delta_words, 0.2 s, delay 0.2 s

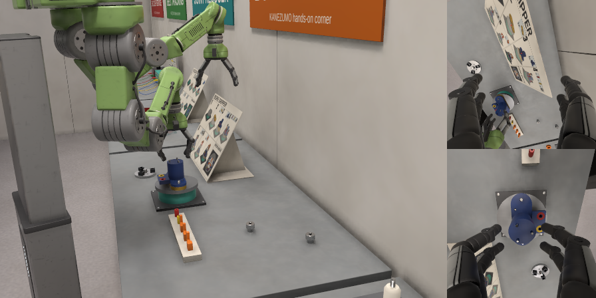R -183 479 1486, -1 100 0, -97 -1 -25, 66, tips 18 -41 146, 18 41 147, -18 41 147, -18 -40 147. L -35 282 1762, 0 100 0, 99 0 -12, 126, tips 18 74 147, 18 -74 147, -18 -74 147, -18 74 147. Base. Camera 645, -1 30 95, 100 3 0

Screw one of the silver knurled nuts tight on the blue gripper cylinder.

R right 34 up 16 near 30 cw 2 close 28t500513500i500487500m500487500r500513500 L right 0 B500500500
